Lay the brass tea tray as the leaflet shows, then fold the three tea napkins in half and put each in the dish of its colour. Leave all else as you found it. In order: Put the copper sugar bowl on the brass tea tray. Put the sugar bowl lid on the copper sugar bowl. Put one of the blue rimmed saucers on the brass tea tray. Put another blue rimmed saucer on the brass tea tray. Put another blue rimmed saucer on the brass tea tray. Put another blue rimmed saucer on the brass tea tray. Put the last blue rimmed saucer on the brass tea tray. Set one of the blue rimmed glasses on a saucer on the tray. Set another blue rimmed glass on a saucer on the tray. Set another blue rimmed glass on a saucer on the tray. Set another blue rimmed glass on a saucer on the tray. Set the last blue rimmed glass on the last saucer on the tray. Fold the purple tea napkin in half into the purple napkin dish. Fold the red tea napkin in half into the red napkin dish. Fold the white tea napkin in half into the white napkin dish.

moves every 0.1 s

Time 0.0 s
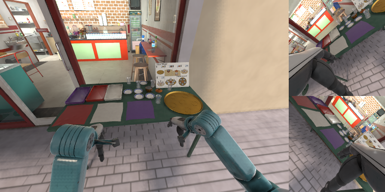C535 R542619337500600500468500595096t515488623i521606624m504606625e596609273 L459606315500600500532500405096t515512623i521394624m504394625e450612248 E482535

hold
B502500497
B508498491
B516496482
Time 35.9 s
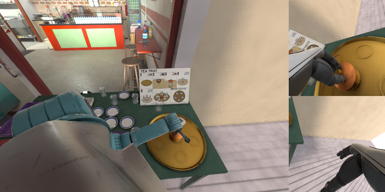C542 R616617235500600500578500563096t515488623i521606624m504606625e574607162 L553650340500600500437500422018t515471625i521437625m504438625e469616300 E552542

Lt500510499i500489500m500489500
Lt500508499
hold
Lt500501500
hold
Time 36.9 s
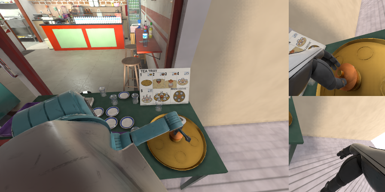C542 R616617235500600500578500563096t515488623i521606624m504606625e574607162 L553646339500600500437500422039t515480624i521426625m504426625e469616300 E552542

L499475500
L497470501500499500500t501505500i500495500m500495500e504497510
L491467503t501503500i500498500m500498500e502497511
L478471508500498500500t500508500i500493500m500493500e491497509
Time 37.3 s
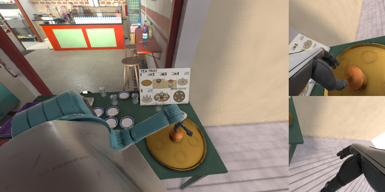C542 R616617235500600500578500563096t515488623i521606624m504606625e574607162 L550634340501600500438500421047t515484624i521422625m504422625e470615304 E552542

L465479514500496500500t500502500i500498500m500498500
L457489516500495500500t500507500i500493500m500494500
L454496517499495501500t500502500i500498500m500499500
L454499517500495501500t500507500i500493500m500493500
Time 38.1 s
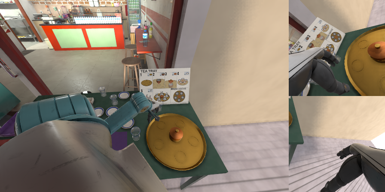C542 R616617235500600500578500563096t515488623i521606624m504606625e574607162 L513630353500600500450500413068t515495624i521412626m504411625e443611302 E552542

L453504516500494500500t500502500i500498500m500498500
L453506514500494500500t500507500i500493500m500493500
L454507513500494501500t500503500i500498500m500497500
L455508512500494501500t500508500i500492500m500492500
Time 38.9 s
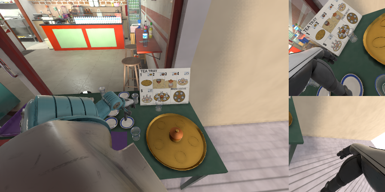C542 R616617235500600500578500563096t515488623i521606624m504606625e574607162 L478636363501600500465500406094t515508624i522398625m504399625e421602288 E552542

L477505506500497501500t500501500i500499500m500498500
L483503505500497500500t501504499i500497499m500495500
L487503504
L493501502
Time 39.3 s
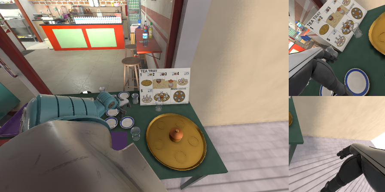C542 R616617235500600500578500563096t515488623i521606624m504606625e574607162 L471637365501600500468500405096t515512623i522396625m504394625e419600286 E552542

hold
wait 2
Lt500501500i500498499
Lt500507497i500491496m500496498
Lt500515492i500481489m500487493
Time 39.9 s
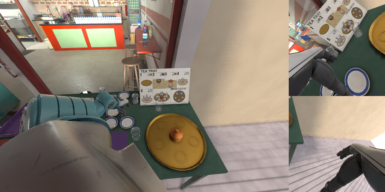C542 R616617235500600500578500563096t515488623i521606624m504606625e574607162 L471637365501600500468500405096t515516622i522393624m504392624e418600285 E552542

Lt501520487i500477484m500480487
Lt500518487m500481486
Lt498511490i500489489m500487489
Lt499505495i500495494
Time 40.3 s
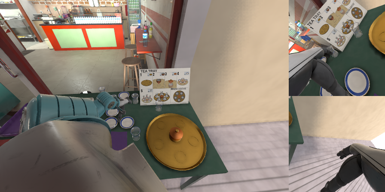C542 R616617235500600500578500563096t515488623i521606624m504606625e574607162 L471637365501600500468500405096t515535608i522371608m504371610e418600285 E552542

Lt499502498
Lt500501499
L500504500t500499500m501501500
L500510500t501497502i500502502m501502501
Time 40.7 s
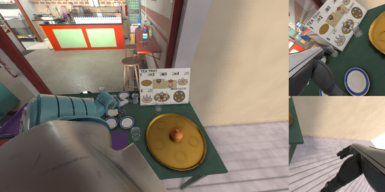C542 R616617235500600500578500563096t515488623i521606624m504606625e574607162 L471638365500600500468500405096t515536607i522370607m504370608e418600285 E552542

L500517500500499500500t501498501m500502502
L500522500t500496504i500505504m500504504
L501526500t500491507i500509508m500509508
L501529500t500489508i500511509m500512509
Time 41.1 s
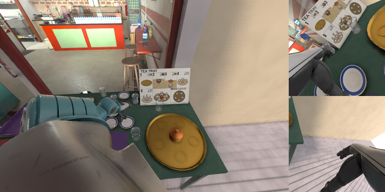C542 R616617235500600500578500563096t515488623i521606624m504606625e574607162 L471648365500600500469500405096t515530612i521377613m504376614e421602283 E552542

L500529500t500490507i500511509m500512509
L500526500i500506504m500505504
L500521499t500496503i500505503m500504503
L500516500m500501500
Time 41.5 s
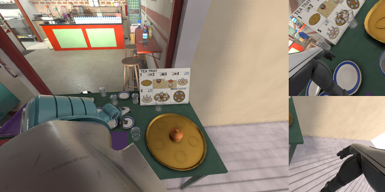C542 R616617235500600500578500563096t515488623i521606624m504606625e574607162 L471658365500600500468500405096t515521618i521386619m504385621e423604281 E552542

L500510500t500505497i500505502m500503501
Lt500505496i500501500m500501500
L500501500t500499501
Lt500496501i499500500
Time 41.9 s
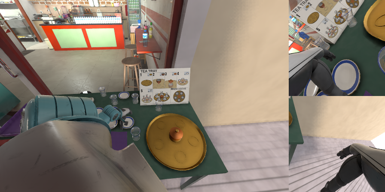C542 R616617235500600500578500563096t515488623i521606624m504606625e574607162 L471660365500600500468500405096t515523617i521388620m504386621e424604281 E552542

Lt500493503i500503501m500502500
Lt500500499i500499500m500500501
L500503500t500501500i500499500
L501507501t500498501i500501500m500501500
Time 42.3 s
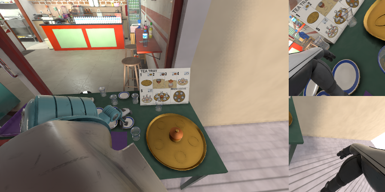C542 R616617235500600500578500563096t515488623i521606624m504606625e574607162 L471660365501600500468500405096t515520618i521388620m504386622e424604281 E552542

L500510501t500501500i500499500m500500499
L500511500t500497501i500502501m500501500
L500511499t500501500i500498499m500499500
L500511499m500499500
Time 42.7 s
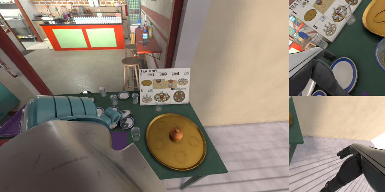C542 R616617235500600500578500563096t515488623i521606624m504606625e574607162 L471665365500600500468500405096t515519619i521389621m504387621e426605281 E552542

L500508500i500498499
L500506501
hold
L500501500
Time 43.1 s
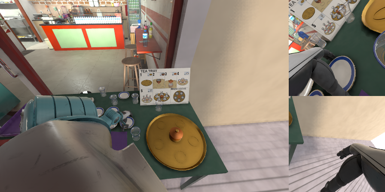C542 R616617235500600500578500563096t515488623i521606624m504606625e574607162 L471667365500600500468500405096t515519619i521387620m504387621e426606281 E552542

hold
Lt500495503i500505503m500505503
hold
Lt500494503i500505503
Lt500494502i500505503m500505502
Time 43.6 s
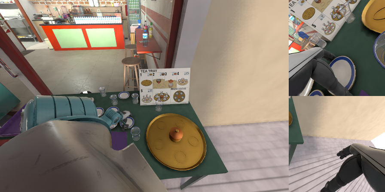C542 R616617235500600500578500563096t515488623i521606624m504606625e574607162 L471667365501600500468500405096t515515622i521392623m504390624e426606281 E552542

Lt500494502i500505502m500505501
Li500505502m500505501
Lt500502499i500501500m500505501
hold
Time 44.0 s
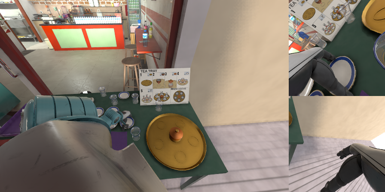C542 R616617235500600500578500563096t515488623i521606624m504606625e574607162 L471667365501600500468501405096t515513622i521395625m504394625e426606281 E552542

Lm500507501
hold
hold
L499499499m500506500
L499495499
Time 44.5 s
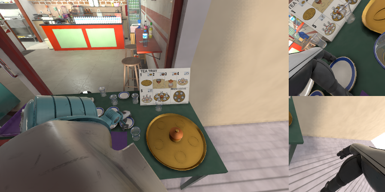C542 R616617235500600500578500563096t515488623i521606624m504606625e574607162 L471666365501600500468501405096t515515622i521397625m504399625e426606281 E552542

L500490500i500497499m500505500
L501487500i500498499m500501500
L500486500t500496501i500501500m500501500
L500486500t500492502i500504501m500503500
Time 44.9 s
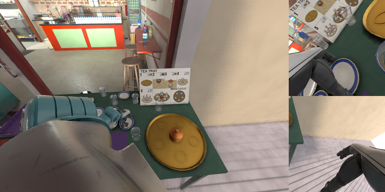C542 R616617235500600500578500563096t515488623i521606624m504606625e574607162 L471662365501600500468500405096t515514622i521399626m504402625e425605281 E552542

L500491501
Lt500495502
Lt500502500i500497498m500504500
L500500500t500498501m500505500
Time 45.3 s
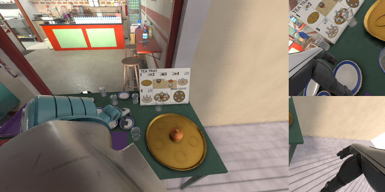C542 R616617235500600500578500563096t515488623i521606624m504606625e574607162 L471660365500600500469500405087t515508624i521405627m504406625e424604281 E552542

Lt500493500m500505500
Lm500505500
Lt500494500i501496498m500505500
Lt500494500i501496498m500505500
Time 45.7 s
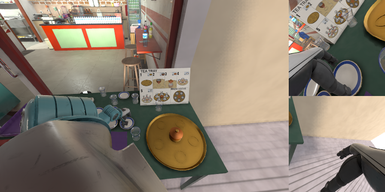C542 R616617235500600500578500563096t515488623i521606624m504606625e574607162 L471660365500600500468500405077t515501624i521405627m504412625e424604281 E552542

Lt500494500i501491497m500505500
Lt500494500m500505500
Lt500494500m500505500
Lt500494500m500505500
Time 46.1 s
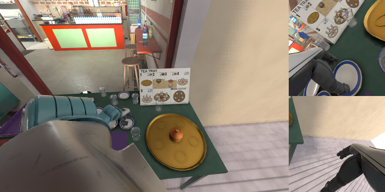C542 R616617235500600500578500563096t515488623i521606624m504606625e574607162 L471660365500600500468500405070t515494624i521401626m504418625e424604281 E552542

Lt500495500m500505500
Lt500495500m500505500
Lt500495500m500505500
Lm500505500
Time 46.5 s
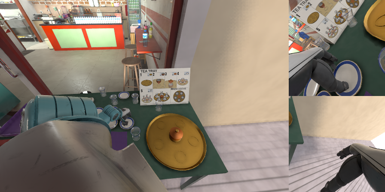C542 R616617235500600500578500563096t515488623i521606624m504606625e574607162 L471660365500600500468500405061t515488624i521401626m504424625e424604281 E552542

Lt500496500m500505500
Lt500497500m500505500
Lt500497500m500505500
Lt500497500m500505500
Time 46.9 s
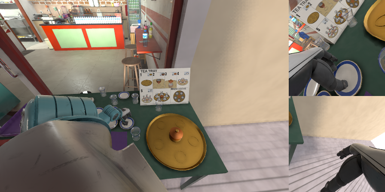C542 R616617235500600500578500563096t515488623i521606624m504606625e574607162 L471660365500600500468500405054t516484624i521401626m505430625e424604281 E552542

Lt500497500m500505500
Lt500497500m500505500
Lt500497500m500505500
Lt500512500i500511499m500481500
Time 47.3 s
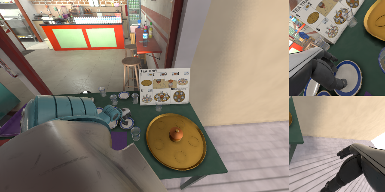C542 R616617235500600500578500563096t515488623i521606624m504606625e574607162 L471660365500600500468500405048t516481624i521401626m505436625e424604281 E552542

Lt500518500i500506499m500472500
Lt500523500i500500499m500473501
Lt500521499i500487498m500475499
Lt500519496i500484496m500478497
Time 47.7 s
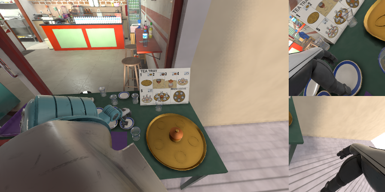C542 R616617235500600500578500563096t515488623i521606624m504606625e574607162 L471660365500600500468500405085t515504625i521402625m504406626e424604281 E552542

Lt500515495i500486495m500481496
hold
Lm500495498
hold
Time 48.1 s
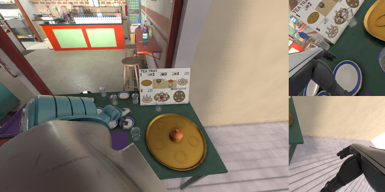C542 R616617235500600500578500563096t515488623i521606624m504606625e574607162 L471660365500600500468500405096t515518620i521388621m504387622e424604281 E552542

hold
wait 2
L500504499
L501507498
L501510497
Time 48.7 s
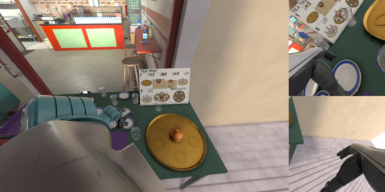C542 R616617235500600500578500563096t515488623i521606624m504606625e574607162 L472661365501600500468500405096t515519620i521388621m504387622e425605281 E552542

L500512497
L500512498
L500510499
L500508499
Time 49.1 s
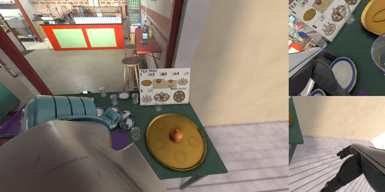C542 R616617235500600500578500563096t515488623i521606624m504606625e574607162 L472666364500600500468500405096t515519620i521388621m504387622e426606280 E552542

L500507499
L500504500
hold
hold
Lt500494503i500505503m500505503
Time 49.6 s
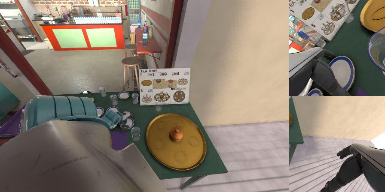C542 R616617235500600500578500563096t515488623i521606624m504606625e574607162 L472667364500600500468500405096t515519620i521388621m504387622e427606280 E552542

hold
Li500506503
Lt500496502i500506503m500507502
Lt499500500
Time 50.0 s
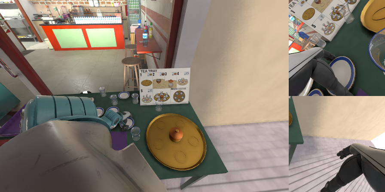C542 R616617235500600500578500563096t515488623i521606624m504606625e574607162 L472667364501600501468501405096t515514622i521394624m504389624e427606280 E552542

Lt500501500m500507502
Li500499500m500506501
Lt500499500
hold
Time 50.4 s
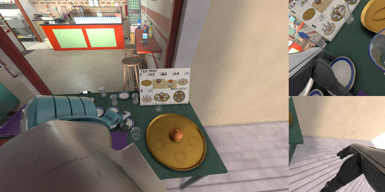C542 R616617235500600500578500563096t515488623i521606624m504606625e574607162 L472667364501600501468501405096t515515622i522394624m504392624e427606280 E552542

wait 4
Lm500499500
Lt500495502i500503501m500501501
Lt500491503i499505502m500503501
Lt500488503i499507502m500505501
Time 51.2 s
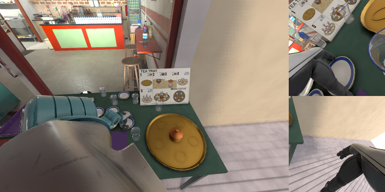C542 R616617235500600500578500563096t515488623i521606624m504606625e574607162 L472667364501600501468501405096t515512623i521395624m504392625e427606280 E552542

hold
L499501499500500500500t500489503i500508502m500506501
L499501499501500500500t500489503m500503501
hold
